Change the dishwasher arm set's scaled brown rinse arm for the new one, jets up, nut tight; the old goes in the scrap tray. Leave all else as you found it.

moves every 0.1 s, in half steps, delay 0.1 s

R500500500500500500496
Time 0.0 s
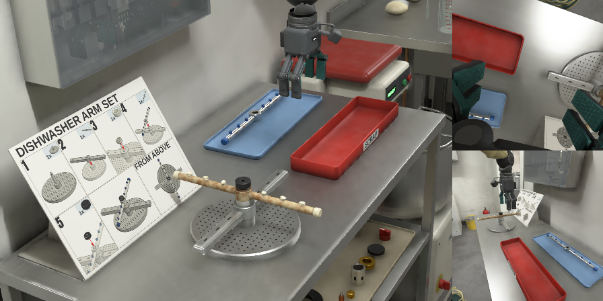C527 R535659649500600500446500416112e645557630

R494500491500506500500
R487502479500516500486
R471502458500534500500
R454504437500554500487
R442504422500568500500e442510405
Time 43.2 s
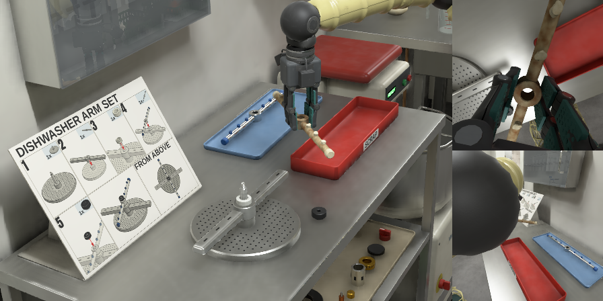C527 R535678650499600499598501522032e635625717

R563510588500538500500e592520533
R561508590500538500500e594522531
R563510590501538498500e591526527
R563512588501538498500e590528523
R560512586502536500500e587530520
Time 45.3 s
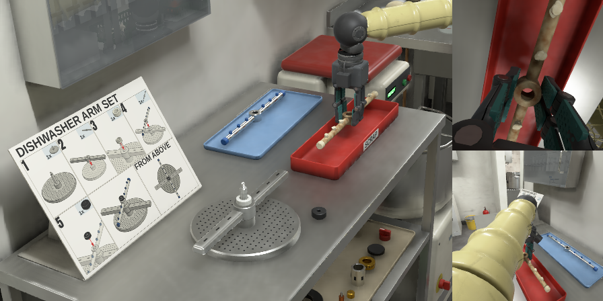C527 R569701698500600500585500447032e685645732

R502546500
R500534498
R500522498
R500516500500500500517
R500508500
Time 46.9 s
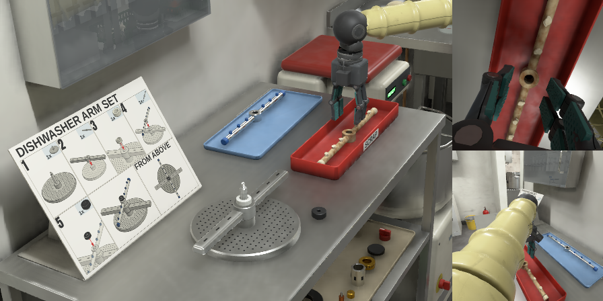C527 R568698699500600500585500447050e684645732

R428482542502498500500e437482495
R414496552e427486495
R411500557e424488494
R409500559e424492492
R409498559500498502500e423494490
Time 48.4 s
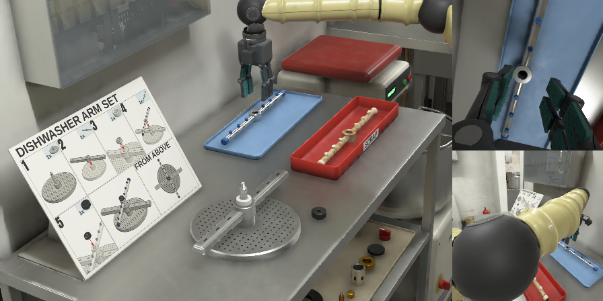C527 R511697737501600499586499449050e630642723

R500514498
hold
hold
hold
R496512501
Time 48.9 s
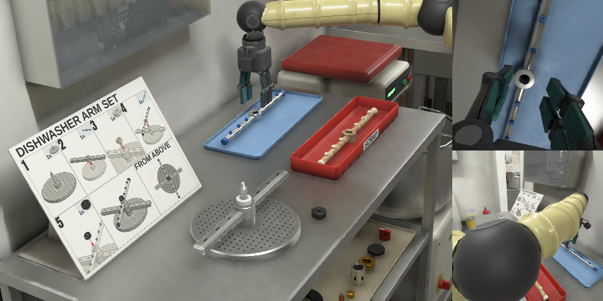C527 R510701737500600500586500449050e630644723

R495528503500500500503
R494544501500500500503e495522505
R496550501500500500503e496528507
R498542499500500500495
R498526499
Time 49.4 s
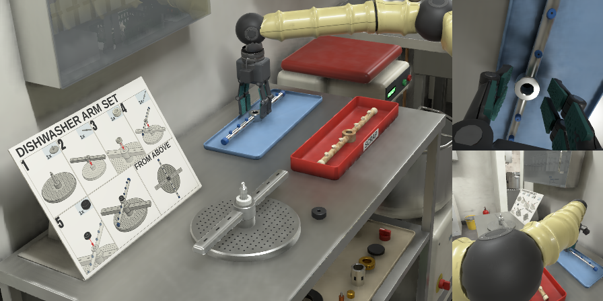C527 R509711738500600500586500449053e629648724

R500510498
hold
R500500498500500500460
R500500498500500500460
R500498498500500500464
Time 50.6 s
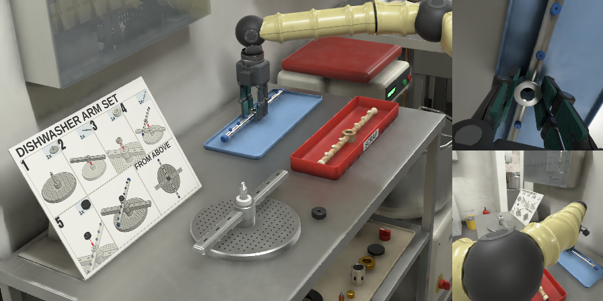C527 R509710738500600500586500449032e629647724

R505392486502492500500e503462489
R512398472500488500500e510458489
R522414447500484500500e523458492
R533434424500478500500e535468500
R539460408500474498500e538480505
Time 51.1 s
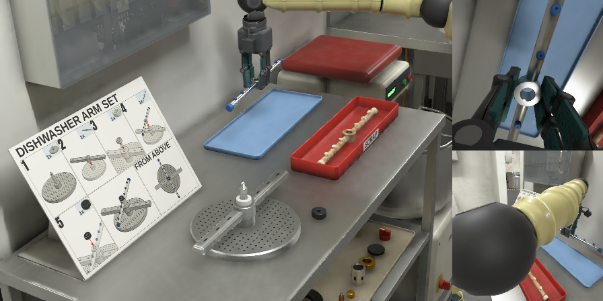C527 R512685732500600500590501457032e632637722

R539480400498472499500
R534490393498472499500
R527490391498470499500e514488499
R518490389500468498500e501492496
R512494388500468498500e488492493
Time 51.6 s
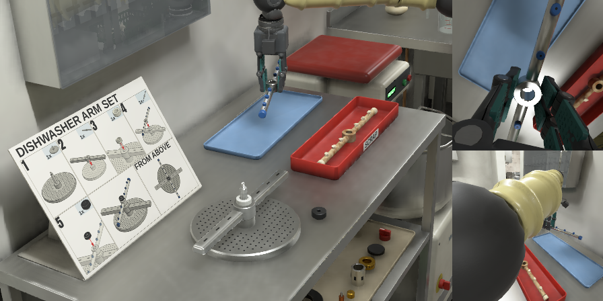C527 R521678705500600501598501482032e640632722

R503496386498466499500e476488487
R494494384498466500500e467486483
R490494385498466500500e460486479
R487494388498466499500e453488475
R483492387498466499500e445488470
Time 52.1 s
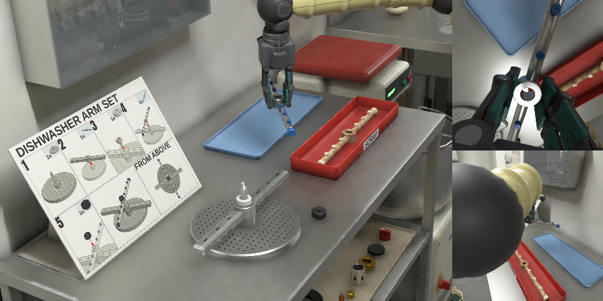C527 R522676675500600501599500513032e633628718

R478492386500466500500e440486465
R474490385500466500500e435486460
R470490386498466500500e432488457
R465492391498466500500e431490453
R464494394500466500500e430492449
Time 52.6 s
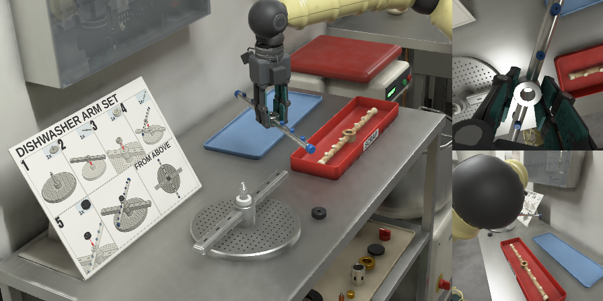C527 R515674644500600500590500544032e616624708

R464494394500466500500e429494445
R464494394498468500500e430496443
R460494396499468502500e432498440
R460496403500468502500e433500438
R462498412500470500500e438504441
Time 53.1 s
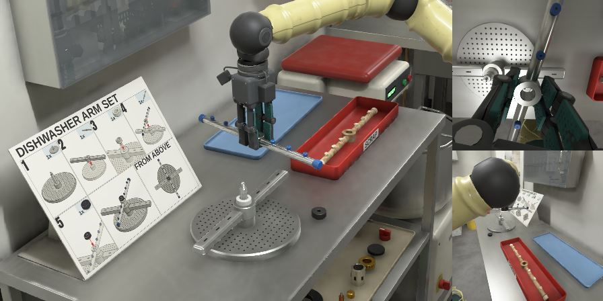C527 R505672616500600500572500570032e597622693

R467504426498476500500e448508449
R478526452499482502500e464514470
R488544474500488502500e477522489
R496540491500494500500
R500526500498496500500
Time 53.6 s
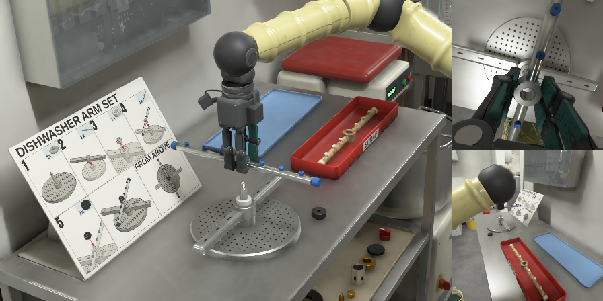C527 R497678599500600501556500583032e584625682

R502512501
R502504501500500500500
hold
R500498498
R500500500
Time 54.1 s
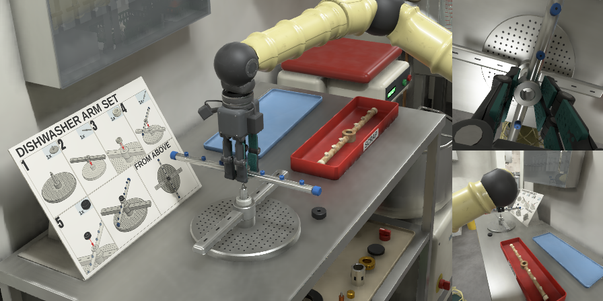C527 R497681599500600500554500584032e584627682

R502508500
R504518499
R504522499
R502522500
R500522500
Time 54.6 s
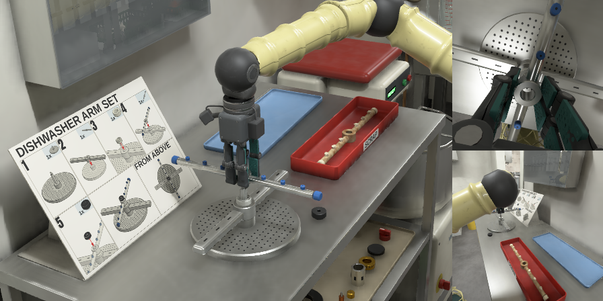C527 R498685599500600500554500584032e584628683

R498524500e495516505
R500526500e495518505
R502528500e495516505
R501524498
R500518498
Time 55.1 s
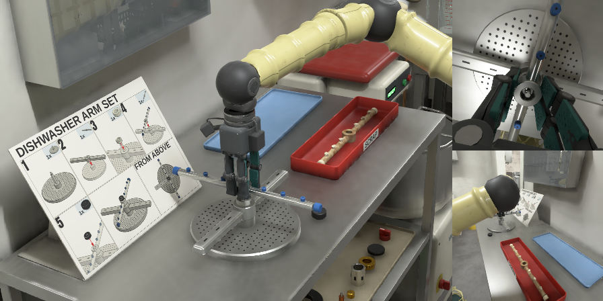C527 R498692599500600500554500584032e583632684

R500510500
hold
hold
R500504500500500500517
hold
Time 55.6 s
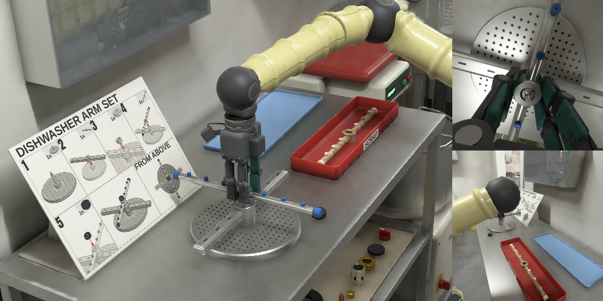C527 R498694599500600500554500584032e582633684

hold
hold
R501490498
R500476498
R500452500
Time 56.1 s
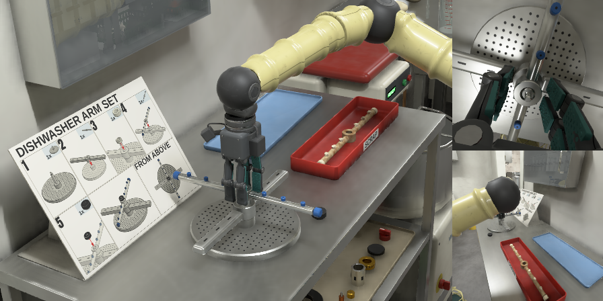C527 R498693599500600500554500584050e582633684

R500428500e508472490
R509424502500496500500e514474497
R524442504500490500500e520478507
R547468509500480500500e529488524
R569490514500470500500e537500542
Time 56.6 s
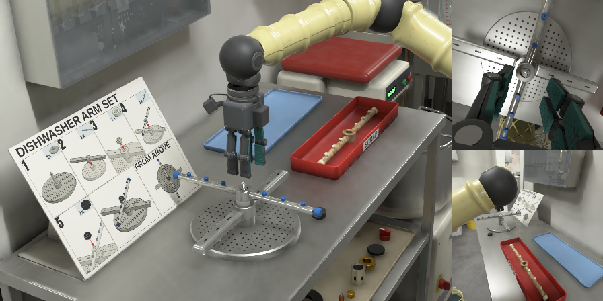C527 R502677599500600500550500587050e586626684

R583504519500464500500e543508551
R587512520500462498500e544514553
R587514518500460498500e543518551
R585514518500460498500e543520549
R580522517501460498500e538526546
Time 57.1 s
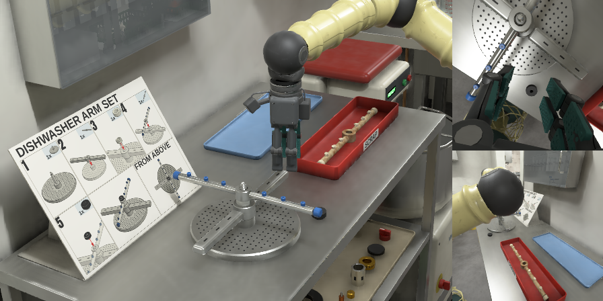C527 R524679604499600500517500599050e598628697

R570536516501460498500
R552554512500460498500
R535572508500462498500e507550529
R522580505500466498500e497552521
R506576501500472498500e489550513
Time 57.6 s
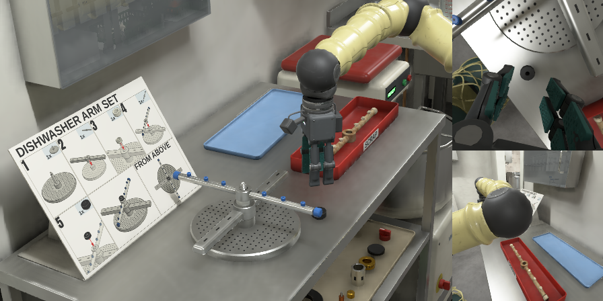C527 R538693607499600500481500598050e605637707

R500558498500480500500e487540505
R501538498500486500500
R502520500
R500508500500498500500
hold
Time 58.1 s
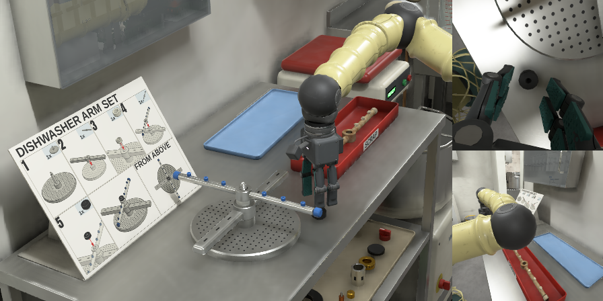C527 R539704607500600500467500594050e603646710

hold
hold
R500502500500504500500
R500504500500508500503
R502508500500516500503
R502512500500524500494
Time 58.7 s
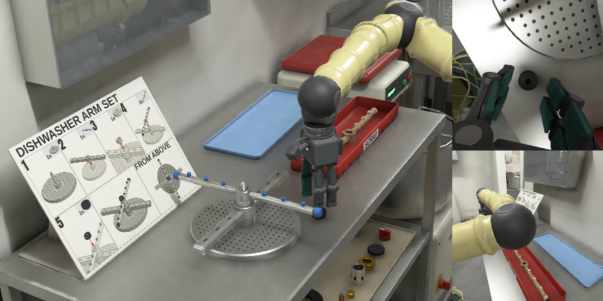C527 R539705608500600500470500595052e603646710

R500516500500526500500e498504500
R500518500500526500500e496508499
R500526502500520500500e499510502
R500532502500514500500e499512502
R500528500e496512501
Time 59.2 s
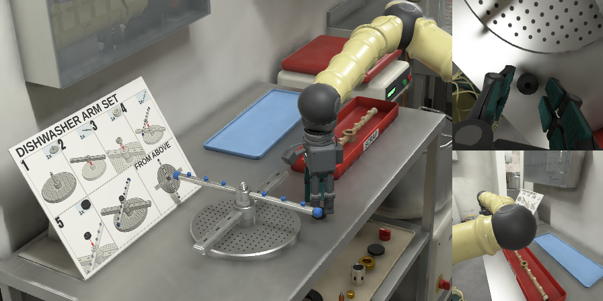C527 R539710608500600500491500600046e603647710

R500518500
R500510500
hold
hold
R500498498500500500460
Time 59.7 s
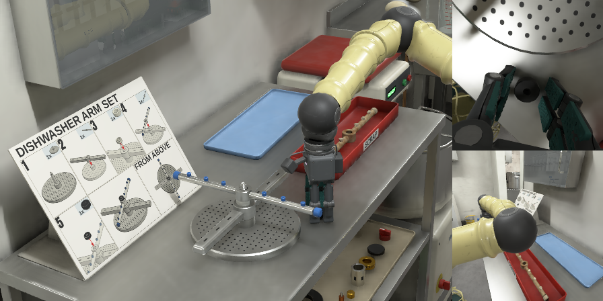C527 R539714608500600500494500600046e602649710

R500498500500500500460
R500500500500500500460
R500500500500500500469
hold
hold
R501484498
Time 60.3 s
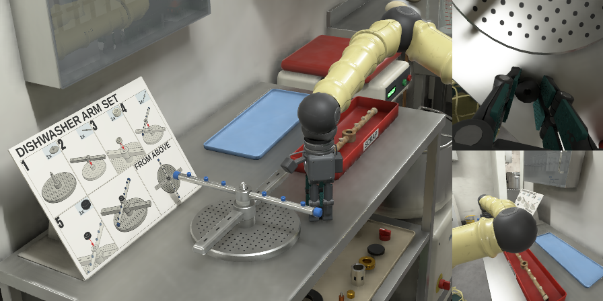C527 R539714608500600500494500600030e602649710

R501464498
R502434500e512470499
R500410502e513462495
R498398500e514452490
R491394498e508448484
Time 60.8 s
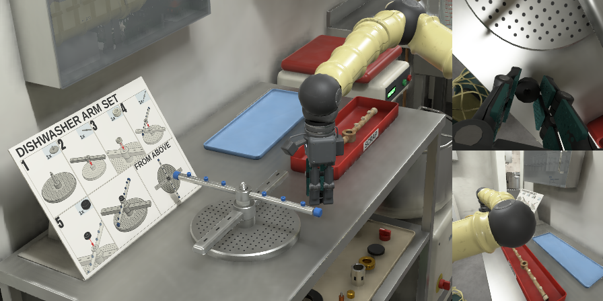C527 R539701608500600500494500600030e605642709

R469404491e491454473
R441418488e472464462
R415444482e453476450
R399464475e441486442
R393480475e433494438
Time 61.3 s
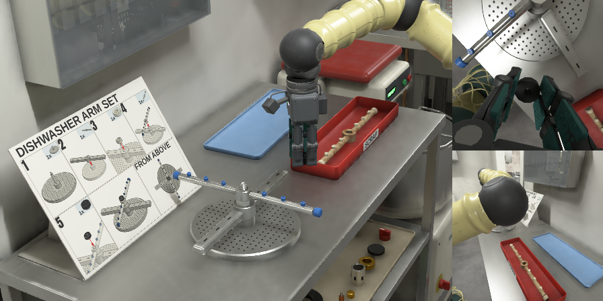C527 R528678606500600500494501600030e600631701

R393488475e435498438
R406494478e445502445
R423502482e456506455
R448522488e469514473
R469542491e479520489
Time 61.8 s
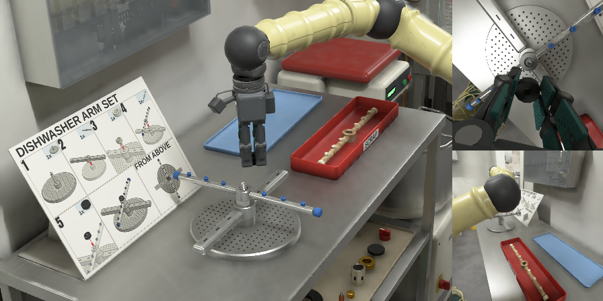C527 R502674600501600500494500600030e584631686

R486542495e489518498
R498528499e497512503
R502512500e499508504
R502504500
hold
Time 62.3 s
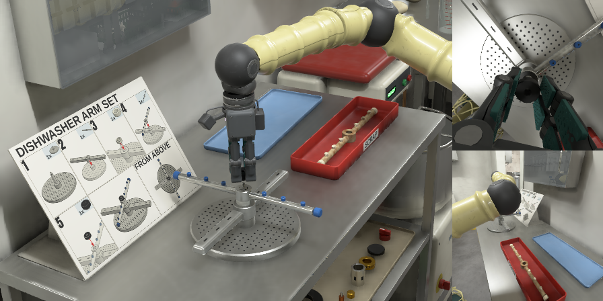C527 R498682599500600500494500600030e581635685

hold
R500506500
R498512500
R498514500
R498514500
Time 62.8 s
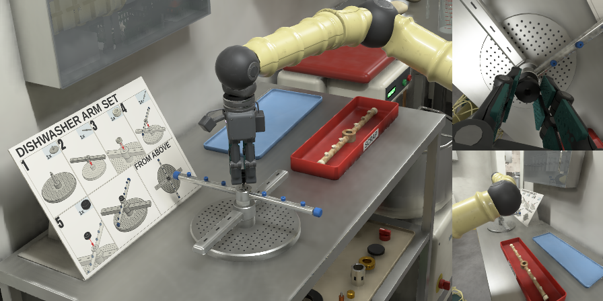C527 R498683599500600500494500600030e581636685

R500514500
R500514500500508500500
R500510500500544500500e504494499
R500504500500582500500e507478494
R500504500502602500500e510468491
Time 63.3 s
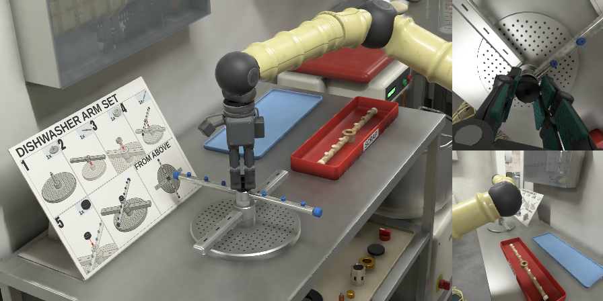C527 R498686599500600499508501600030e581636685

R500504500502606500500
R500504500500606500500e511462487
R500504498500606500500e509464485
R500504498500604500500
R500504498500604500500e512458481
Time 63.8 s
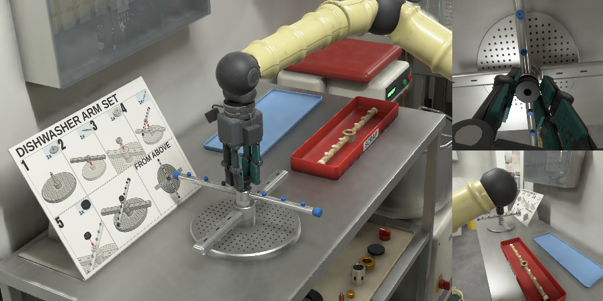C527 R498686599500600500587501550030e585626682

R500504498500606498500e510464481
R500504498500606498500
R500504498500604500500e513458476
R500504498500604500500
R500504498500604498500e511458470
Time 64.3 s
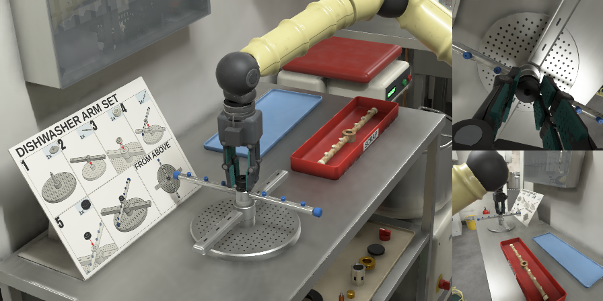C527 R498686599499600500590501455030e588614677

R500504498500606500500
R500502498500606500500e514454466
R500502498500604498500
R500502498500604498500e514454457
R500502498500604500500
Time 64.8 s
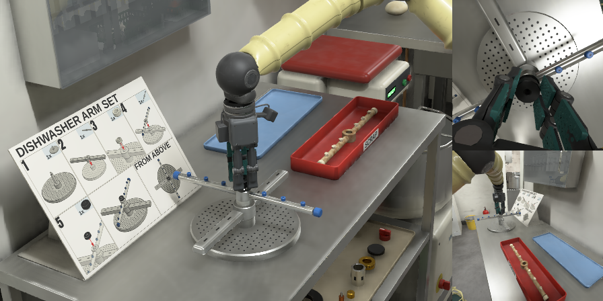C527 R498687599500600500512500401030e593601668

R500502500500604500500e517456453
R500502500500604500500
R500502500500604500500e515456443
R500504500500604500500
R500504500500604500500e514458433
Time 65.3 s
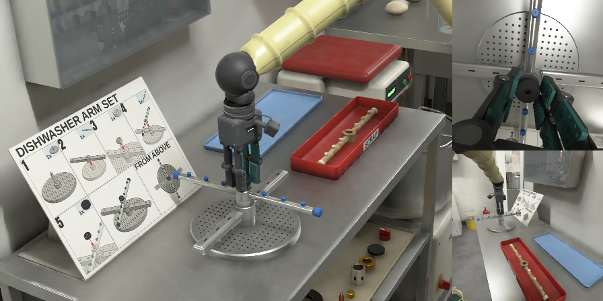C527 R498687599500600500424500435030e597589654

R500504500500606500500
R500502500500606500500e514464424
R500502500502598500500
R500502500502560500500
hold
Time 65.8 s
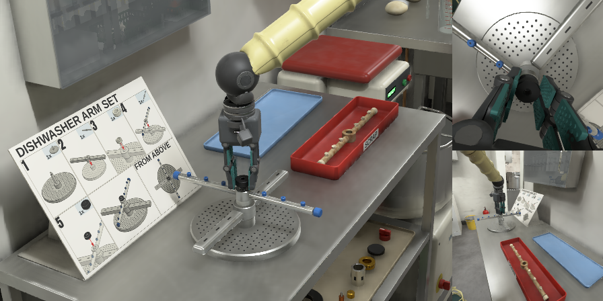C527 R498687599500600499403500526030e601579634

R500502500500502500500
hold
R500502500502500500515
R500500500500498500513e498502507
R500498500500490500500e497504515
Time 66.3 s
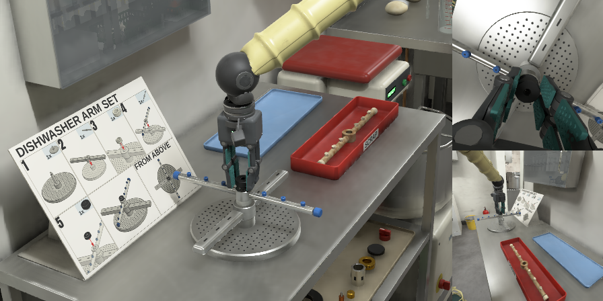C527 R498687599500600500406500535032e601578632

R502498500500452500500e495514540
R502498500500412500500
R498500500500392500500e485538580
R498500500500390500500
R500502498500390500500e481548575
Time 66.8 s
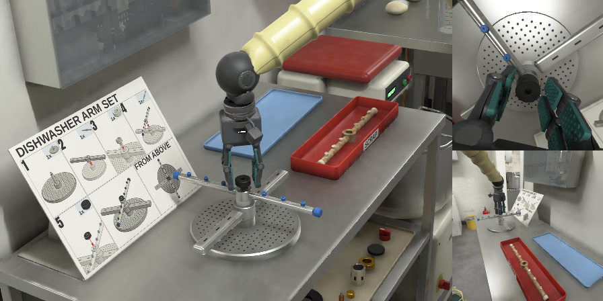C527 R498686599500600500402500480043e599583644

R500500498500388500500
R500500502500388500500e481552566
R500500500500390500500
R500502500500390500500e480552554
R500500498500390500500
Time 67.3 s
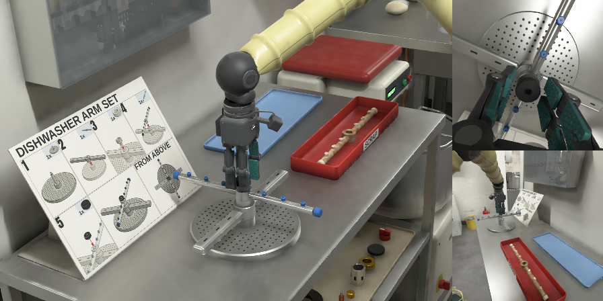C527 R498687599500600500468500405043e595596662

R500502500500390500500e480554546
R502500500500388500500
R500500498500388500500e480554536
R500500498500390500500
R500502500500390500500e482552529
